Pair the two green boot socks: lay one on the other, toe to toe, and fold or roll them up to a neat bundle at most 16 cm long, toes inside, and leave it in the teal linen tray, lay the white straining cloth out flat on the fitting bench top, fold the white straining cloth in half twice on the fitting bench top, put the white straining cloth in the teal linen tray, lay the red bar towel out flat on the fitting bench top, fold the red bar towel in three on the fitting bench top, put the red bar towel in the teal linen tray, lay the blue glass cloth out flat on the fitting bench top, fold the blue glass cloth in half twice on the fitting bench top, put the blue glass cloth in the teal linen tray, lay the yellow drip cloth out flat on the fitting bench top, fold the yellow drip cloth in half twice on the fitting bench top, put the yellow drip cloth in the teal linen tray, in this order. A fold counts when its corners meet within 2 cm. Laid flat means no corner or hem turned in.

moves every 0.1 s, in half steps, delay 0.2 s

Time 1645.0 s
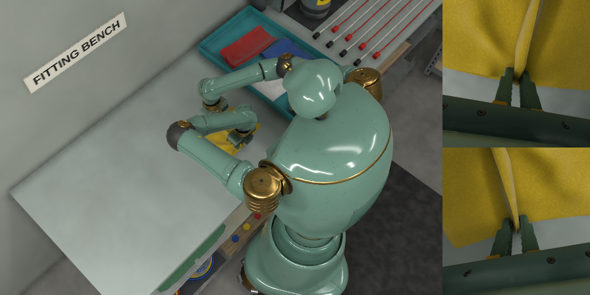C561 R503893491510599489430500429013e572824507 L523893469494600503571502571012e482802422

hold
R503488460496486505504
hold
R502488463498488507497
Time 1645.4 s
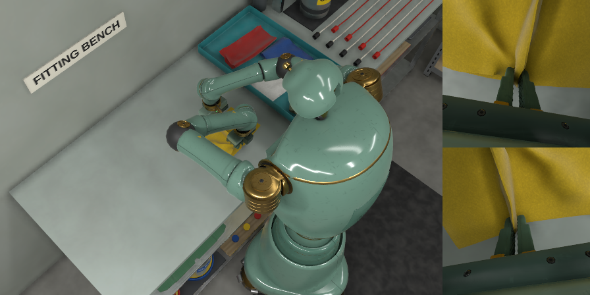C561 R503893491511599490430500429006e571823507 L523893469494600504571502570010e482802421

L505504496500500500497
L505504496500500500507
L505504496500500500497
hold
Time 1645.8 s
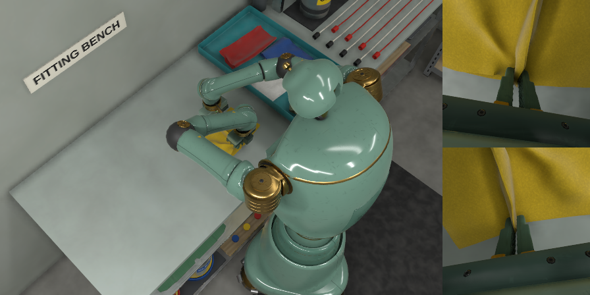C561 R503893491510599490430500429005e572824507 L523893469494600504571502570006e482802421

L505504496498500501504
hold
R502484463 L502500496500500500500
hold
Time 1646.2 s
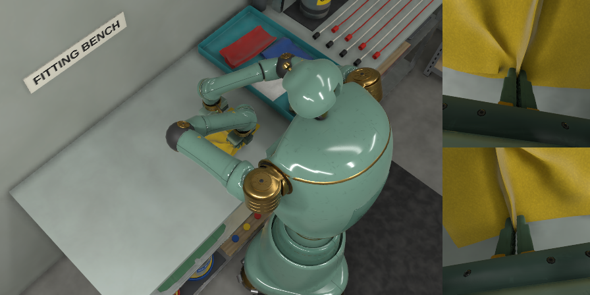C561 R503893491510599490430500429005e572824507 L523893469494600504571502570005e482803421

hold
L506502498
hold
hold
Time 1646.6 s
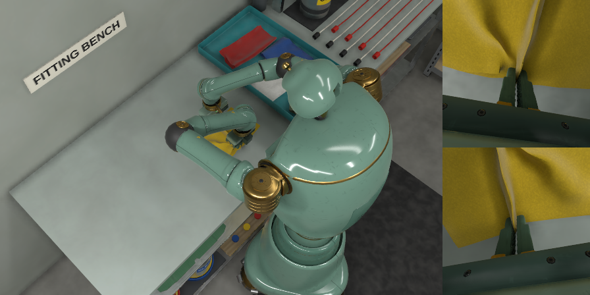C561 R503893491510599490430500429005e572824507 L523893469494600504571501570005e481802421

R502480463 L505498496
R504476465 L505494496
R502474463 L505492496
R501474462 L505492496
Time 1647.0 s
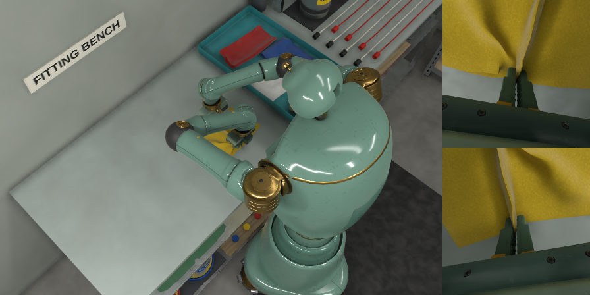C561 R503893491510599490430500429005e572823507 L523893469494600504571501570005e482802421

R502476463 L503490498
R504476465 L504490499
R504474465499490506500 L506492498
R504474465 L505492496
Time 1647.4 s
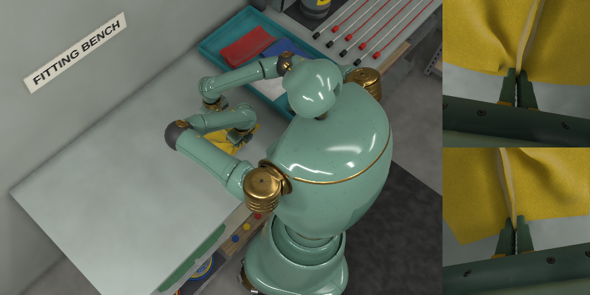C561 R503891491510599489430499429005e572823508 L523890469494600504571501570005e481801421

R502476466 L505492496
R502478466 L505492496
R504480465
hold
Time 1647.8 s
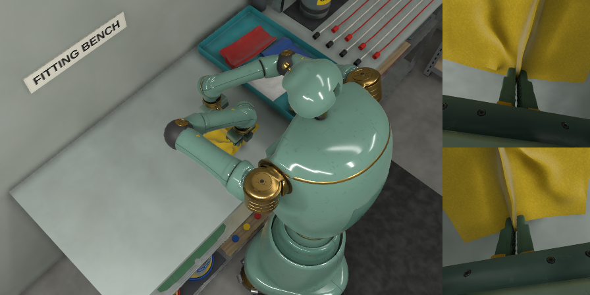C561 R503889491510599490430500429005e572822509 L523888469494600504571501570005e481799421

hold
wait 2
R503480468 L506494498
R504474469 L504486499501502502500
R504464469497490502500 L504478499
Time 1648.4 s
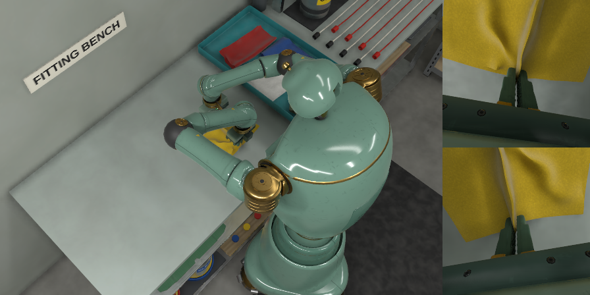C561 R503888491510599490430500429005e572821509 L523888469494600504571501570005e481799421

R504456469 L504472499500502500500
R503448468 L503466500498504501500
R503446468498490504500 L502462499
R504448469498492504500 L502460499500504500500
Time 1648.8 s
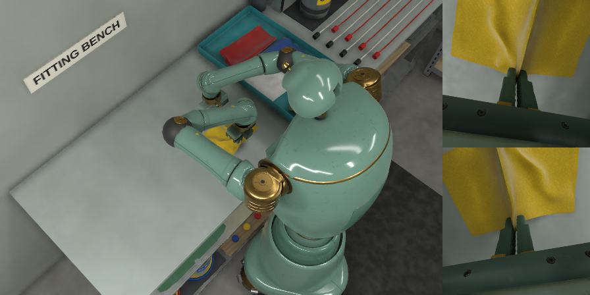C561 R503883492511599489429500430005e572819510 L522883469494600505572501569005e480795420

R506448471 L502460499500504500500
R507450472499492506500 L502462499500504500500
R508450474499494506500 L502462499500504500500
R510452473500498503500 L502464499498508501500
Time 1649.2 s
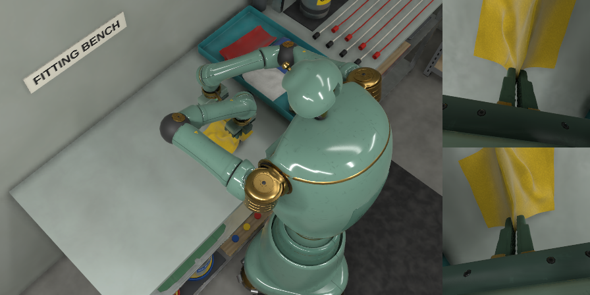C561 R503874492510599489428499431005e572814512 L521874470494600505574501567005e479789419

R508452474500502503500 L500464500498514501500
R508454477500504503500 L497464500500516500500
R508456481500504503500 L494464499501514502500
R510460483500502503500 L493464498501514502500
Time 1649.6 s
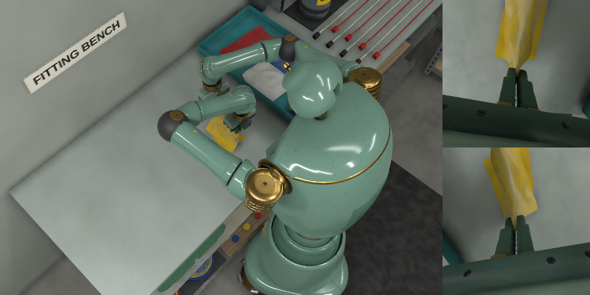C561 R503866493509599488422499437005e573809514 L520866470495600505579501561005e478783417

R511464482500500503500 L494468499500512500500
R510468477500498503500 L496476498500510500500
R509474476500496503500 L499484498
R508484474 L503492498498502501500
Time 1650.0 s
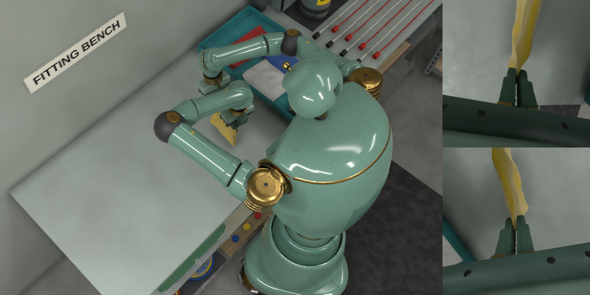C561 R503859495508599487417499445005e574804517 L518858470495600506585501553005e477778414

R508490474
hold
hold
hold
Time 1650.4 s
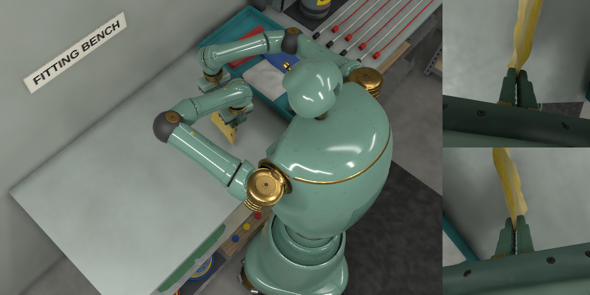C561 R503858495508599486416499446005e574803517 L517857470495600505586502551005e476777413

hold
hold
hold
hold
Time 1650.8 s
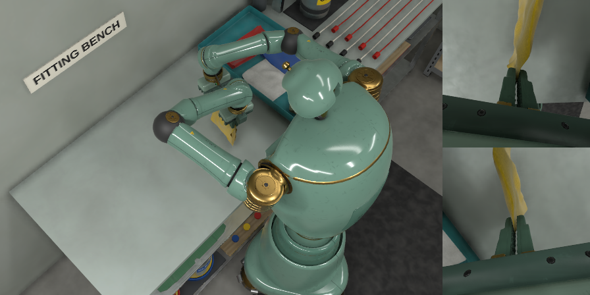C561 R503858495508599486416499446005e574802517 L517857470495600505586502551005e476777413

hold
hold
hold
hold
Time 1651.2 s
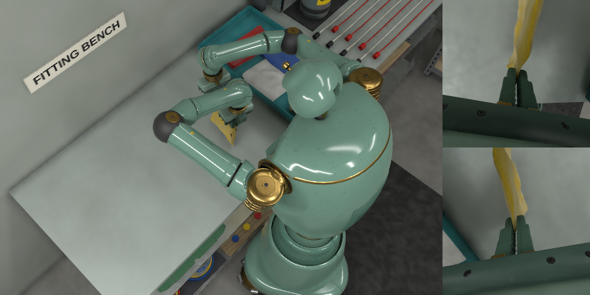C561 R503858495508599486416499446005e574802517 L517857470495600505586502551005e476777413

L507500500
hold
hold
R511492474502494503500 L503500498500504500500
R512490476502498503500 L502498496502508499500
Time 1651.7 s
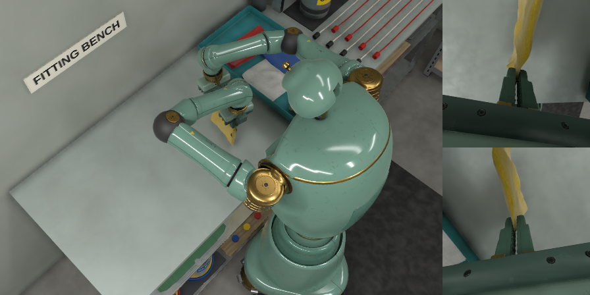C561 R503858495508599486416499446005e574803517 L517857470495600505586502551005e476777413

R514488475501502502500 L499496496503512500500
R515486476501506502500 L495496496501516502500
R518484477501510502500 L495496496500520500500
R518486477501512502500 L495494496502522499500
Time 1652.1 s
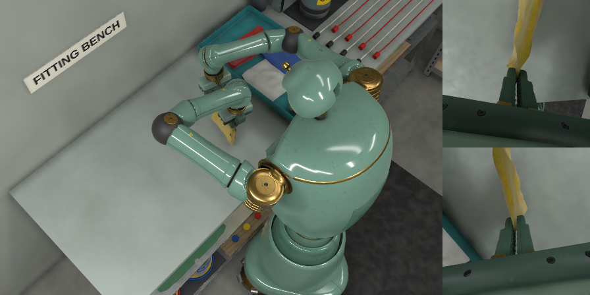C561 R504857496507599487413500451005e575802518 L517857469496600506588501547005e475778411

R519486478501514502500 L494492495502522499500
R520488477501514502500 L494492495502524499500
R522488479500514500500 L494494495500524500500
R523490478502516499500 L495496494500524500500
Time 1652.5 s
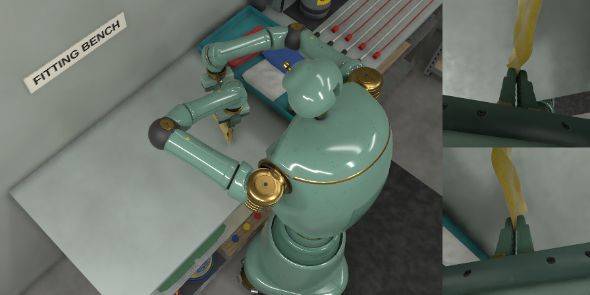C561 R506855496506599487406501466005e577800520 L514855469498600507595500532005e473779408

R523490478502516499500 L496496495502522499500
R520492480503516500500 L496494495502522499500
R520492480501516502500 L496494495502524499500
R524494482502516499500 L498496497500524500500
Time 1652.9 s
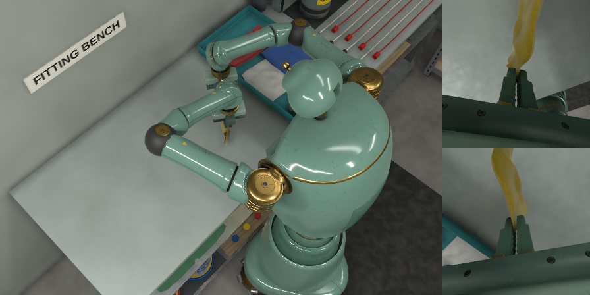C561 R509854496505599487402502483005e580797522 L512854468500600508599499515005e471781404

R525496484502518499500 L500498497500524500500
R524498482502518499500 L503500498502524499500
R524498482500518497500 L505500496502522499500
R523500480499518496500 L504500495500522497500
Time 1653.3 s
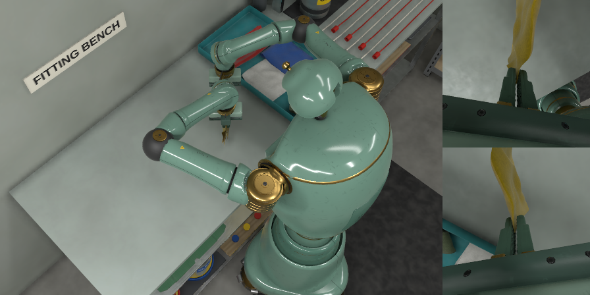C561 R512853496503599487400503500005e583796524 L510853467502600508600498497005e469783401

R523500478499518496500 L506500495499522496500
R525498476499518496500 L506500495499522496500
R528496477498518497500 L506500495498524497500
R529496476498520497500 L506500495498524497500
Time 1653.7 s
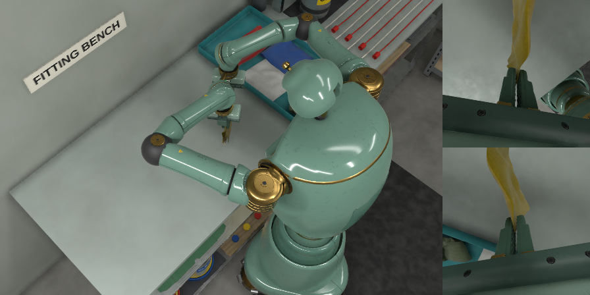C561 R515853495503599487402506518005e585794526 L510853467506599508598495480005e468785399

R528498474499520496500 L507500492499524496500
R526498475499520496500 L504500492499522496500
R528498474499520496500 L506502491499522496500
R530498473499522496500 L507502490498522497500
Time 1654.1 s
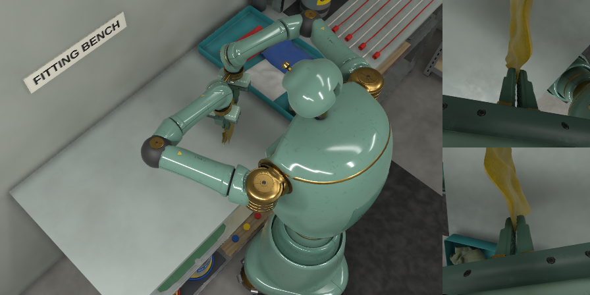C561 R519853492504599485407509534004e588792527 L511853466511599505592492463005e467788398

R528500471498522494500 L506500491498522497500
R527502470498522494500 L507500492499524496500
R530504470499522496500 L506500491499524496500
R531504472499522496500 L506500488499522496500
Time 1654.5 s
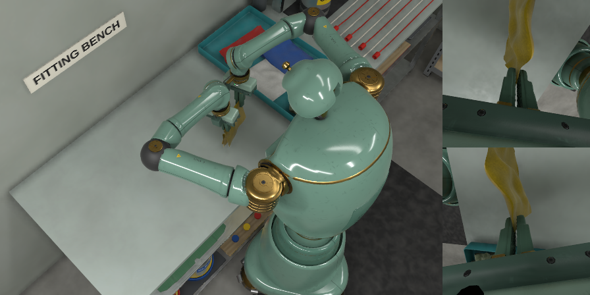C561 R524853488504598483414512550004e591790529 L511853464515599502584488448005e467790397

R531502474498522494500 L509500488499522496500
R529500476498520494500 L512502489498520497500
R532500473495514494500 L516502485495514496500
R536500471493506490500 L523502478491506492500
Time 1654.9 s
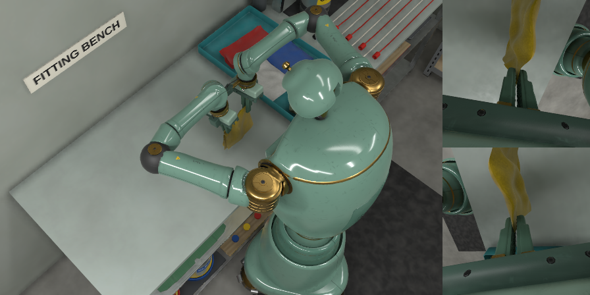C561 R530853482505598481425516564004e593789530 L511853462519598498573485434005e466792396

R536502468492500489500 L530504470490502490500
R535504464490500490500 L536506465490500490500
R534506462490500490500 L540506463491498492500
R532506466491500492500 L541506464492498493500
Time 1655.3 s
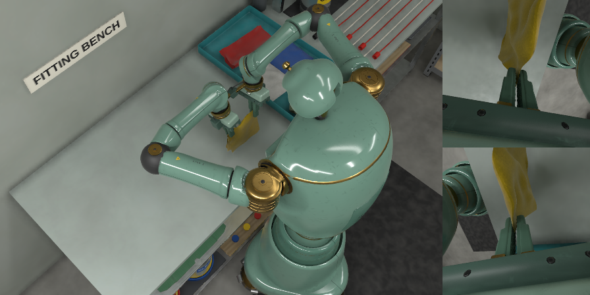C561 R537853477510597476430523567004e595789530 L515854458524597492568477430005e466793396

R524506472495500494500 L536506471494500495500
R519504478496500495500 L529506478494500495500
R511502484498500497500 L520504487
R506500491499500498500
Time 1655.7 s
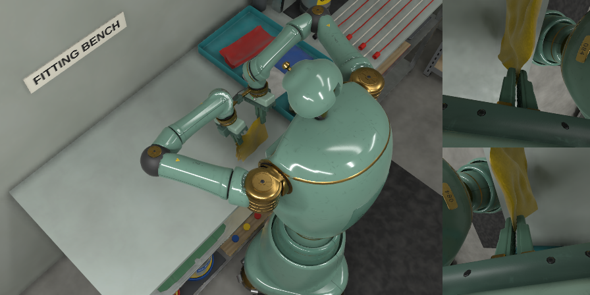C561 R544854471515594470432532566004e595790530 L523855451530595487567470432005e466794396

hold
L503502498500500500500
hold
L504500499
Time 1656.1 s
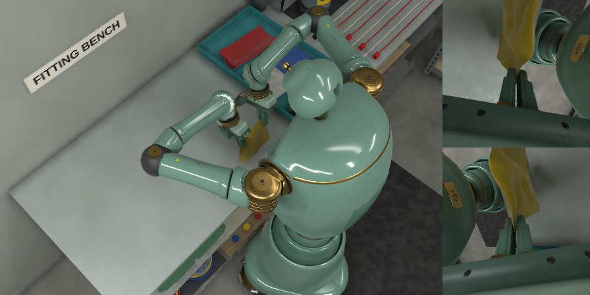C561 R545854469517593469432534565004e595791530 L525855449531594485566467433005e466795396

R502502496
R502504496
hold
hold
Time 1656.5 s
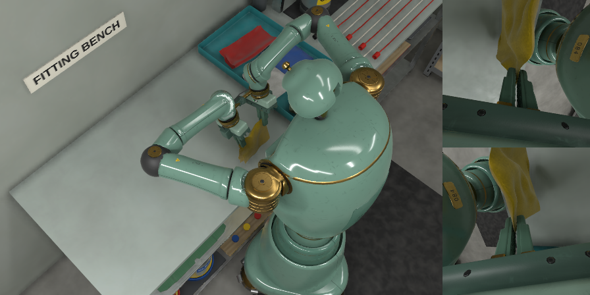C561 R545854469517594469432534565004e595791530 L525855449532594485566467433005e466795396

hold
hold
hold
hold
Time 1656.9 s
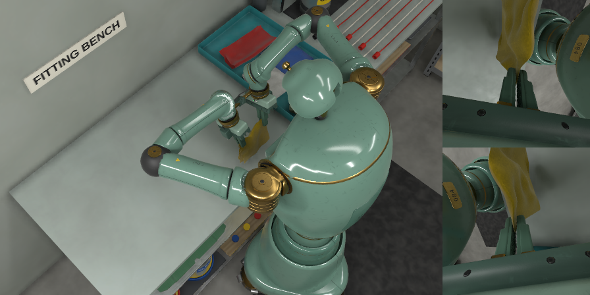C561 R545854469517593469432534565004e595791530 L525855449532594485566467433005e466795396

hold
R514502485499500498500 L516502488497500500500
R526502475498500497500 L526502475496500498500
R533502468496500495500 L533500468495500496500
R532504469492500493500 L533500468494500495500
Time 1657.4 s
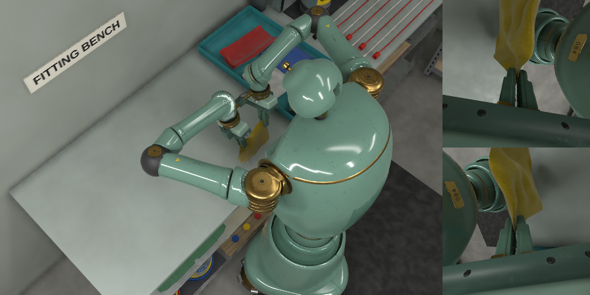C561 R547854467518593468432535565004e595791530 L526855447532593484566466433005e466795396

R519508478492500493500 L523504480494500495500
R502512496496500495500 L503508498495500496500
R484520515 L484520515496500498500
R470528527 L470530527
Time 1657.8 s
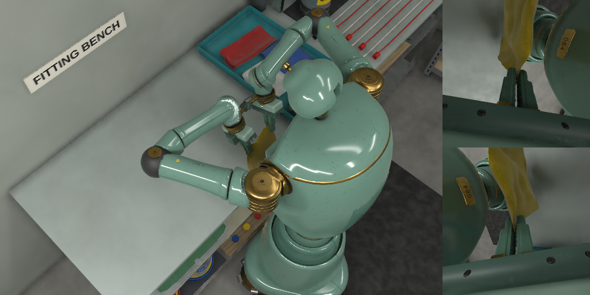C561 R551855463521591463434541563004e595793530 L531856443536591480564461434005e466796395

R467530532500500500500 L468532534
R467528532 L468528534
R470526530 L470526530
R470524530 L472526529
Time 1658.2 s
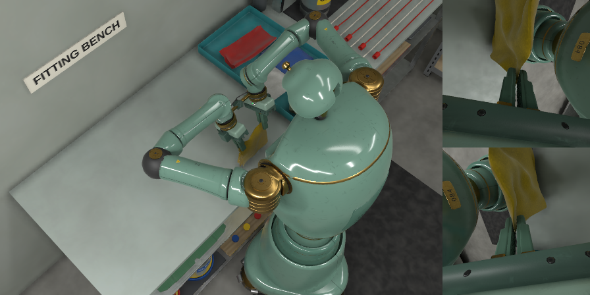C561 R545860470522590463434542562004e595796530 L524861449537591479564459435005e467799396

R472526529 L473528530
R472530526 L473528530
R474532522502498499500 L476530525
R476534521 L477532522501502502500
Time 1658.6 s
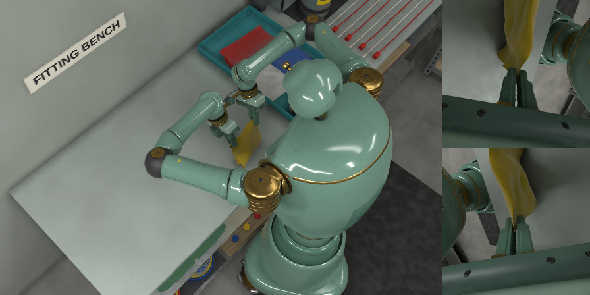C561 R538866476522590463434542562004e593800529 L517867456537591479564459435005e468802398

R477534520501498502500 L477532522
R480534520 L481530524501502502500
R479532518501498502500 L484530525
R479532516 L486532521501504502500
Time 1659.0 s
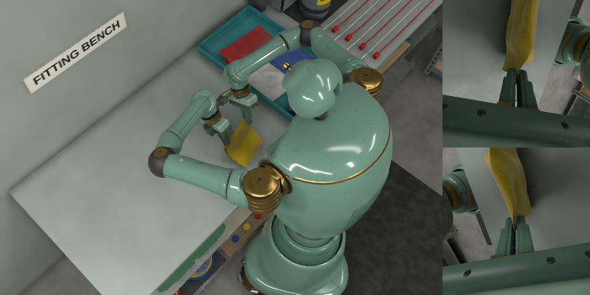C561 R532873482523590463434543561004e590804527 L511873461537591478563459435005e470806401

R480532513501496502500 L487534520
R483530510 L490532520503506500500
R484530505500494503500 L493530518
R483528500500492503500 L496528515503508500500
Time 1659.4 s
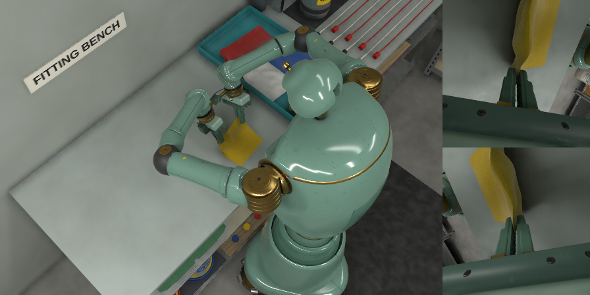C561 R526880488523590463434542562004e587808525 L505881468536591478563459435005e472810405

R486528495500490503500 L502526516504510499500
R489522488498488504500 L509520516504512499500
R496516481498488504500 L519514508504512499500
R498508474 L528504504
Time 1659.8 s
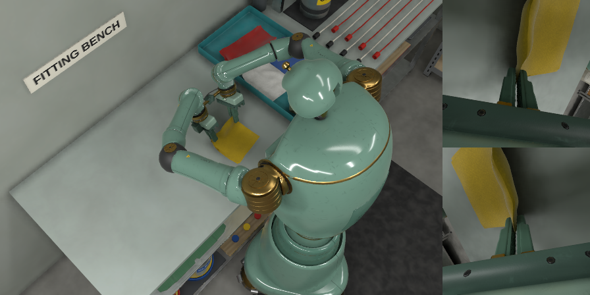C561 R520887493523590463433542562004e582812521 L499888473536591479563460434005e476814409

R505500466 L533498498
hold
hold
L546488491505516496500
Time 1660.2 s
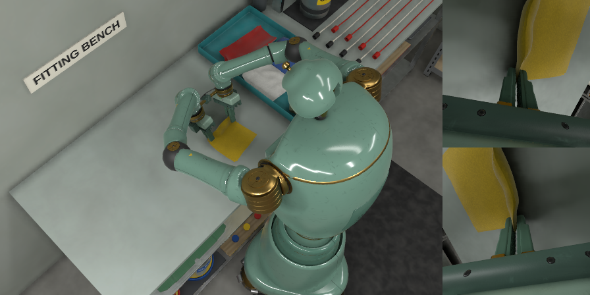C561 R518890496522591464434541563004e580815518 L496891475535591480565460435005e478816411

hold
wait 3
R515490456
L544488492
hold
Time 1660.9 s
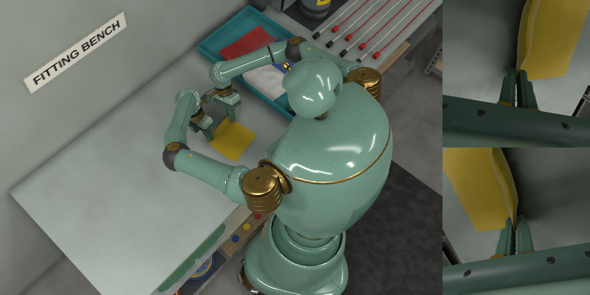C561 R518890496522591464434541563004e580815519 L496891476535591480564461434005e478816411

hold
hold
R511490462500486507510 L541488492507516502510
R508490467505486514528 L536490495512514506528
R501490474510488517500 L530490503518512511500
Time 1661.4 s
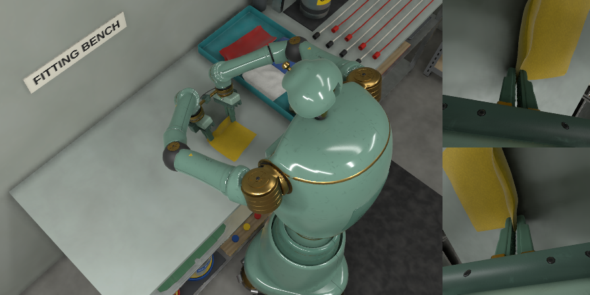C561 R518890496522591464434541563004e580815519 L496891476535591480565461435005e478816411

R494492482516490521507 L522490509522510516506
R484492492518490524500 L509490518523510520500
R478488501521492524503e478500484 L500486523524508522504
R487474500517492520500 L505476516520508517500
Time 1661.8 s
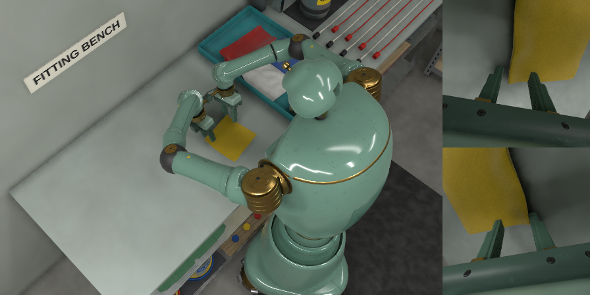C561 R516890498512595473430528566039e583814521 L495891478526596489568474431039e476815408

R499462488511492514504 L514464505514508509504
R505456484508494511500 L518456497510506507500
R507454482506494508505 L521450494508506507505
R509454478504494505500 L524452492506506505500
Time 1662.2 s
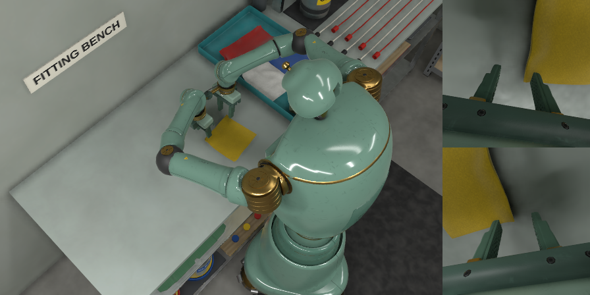C561 R511887503499599486428509568046e586809524 L490887482513599502570492429047e474813406

R514458475502494503506 L527454490502506503506
R518462471 L528460484501506502500
R526462471501496502506 L529462478501506502505
R530466467501496502500 L533466470502506503500
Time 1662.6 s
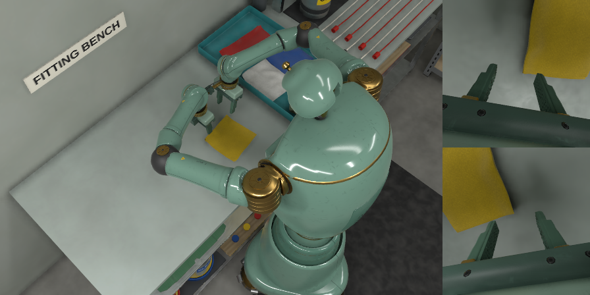C561 R512878503494599490428503569057e588804526 L489878482508599506571498429058e471807403

R533468468502496503504 L535466466501504504505
R534474469 L535472466
R534476472501498502500 L533476470501502502500
R529482476 L529484476
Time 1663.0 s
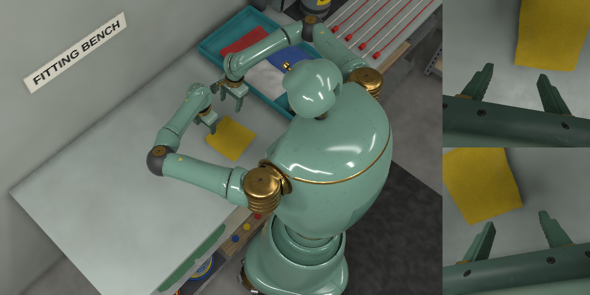C561 R516871500492599491428500569067e592799529 L492871477506600507571501429068e469802400

R523488480502500499500 L521490482
R515494486 L514496489498502501500
R508498491500498500505 L508498494498500501505
R505500494500498500500
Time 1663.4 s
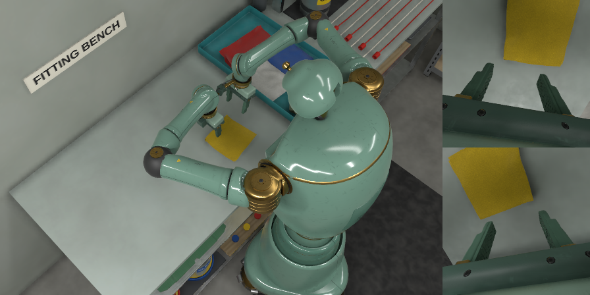C561 R521866497491599492428499569067e595796530 L497867472505600508570502429068e467800397

L503500498500500500497
R502502496502500499497
hold
L506500498
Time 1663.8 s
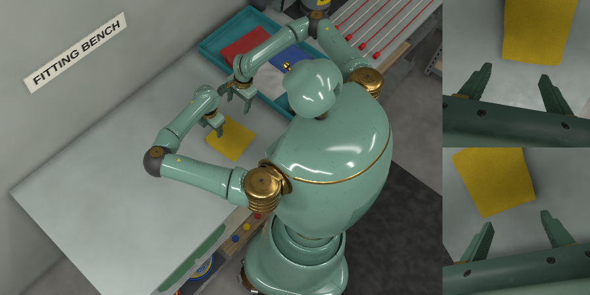C561 R522866496491599492427499569072e596796530 L497866472505600508570502429070e467799397

hold
hold
R496508495500498500500 L504510499498498501500
R490520493500494500503 L506520501498494501505
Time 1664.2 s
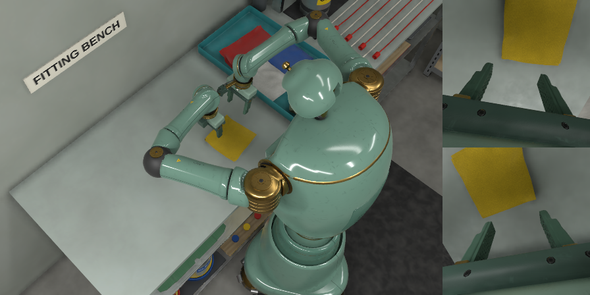C561 R522866496492599492427499569069e595796530 L497866472505600508570502429070e467799397

R482532493497490500500 L507534502500490500500
R479542496497488500503 L505544504499488498500
R484552495497486500500 L506552505497490500500
R490560493497488500500 L508558504499490498500
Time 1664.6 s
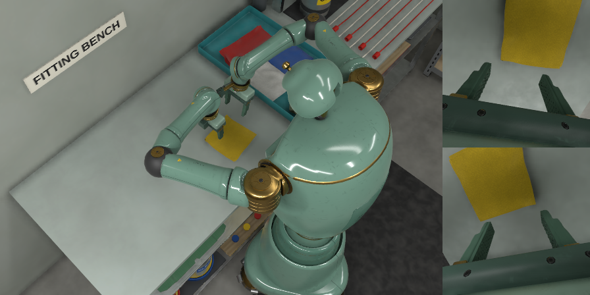C561 R520870495492599491425500566072e593799529 L498871472505600507573501432075e468802398

R497558492499492498500 L508560501499494498500
R501552494 L507556500500498500503
R504540495500500500500 L507544500
R505530494 L506530498500500500497
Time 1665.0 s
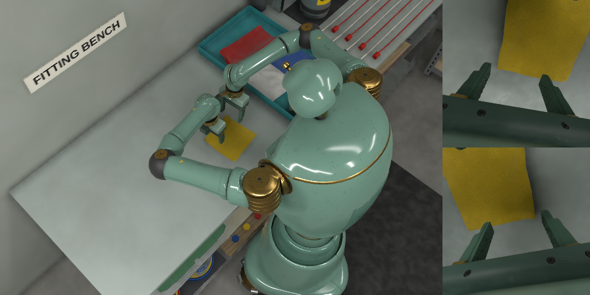C561 R516882495494599488420503559074e590808526 L499883474506600506578499437075e470809400

R505516494 L503516498
hold
hold
hold
